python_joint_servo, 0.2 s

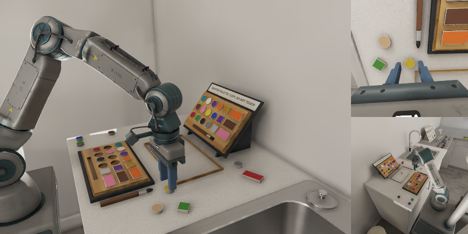R joints -7 28 -52 102 25 62 -58, 464 -260 35, 0 0 -100, -7 100 0, 40. Torso joints 430. Base. Camera 248 -815 447, 38 85 -36, 91 -42 -4
arm.servo_j([-0.121, 0.495, -0.915, 1.787, 0.438, 1.082, -1.016])
arm.gripper.move(0.040)
torso.move(0.430)
base.move(0.000, 0.000, 0.000)

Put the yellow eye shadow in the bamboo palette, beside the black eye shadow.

arm.servo_j([-0.113, 0.504, -0.908, 1.794, 0.448, 1.064, -1.021])
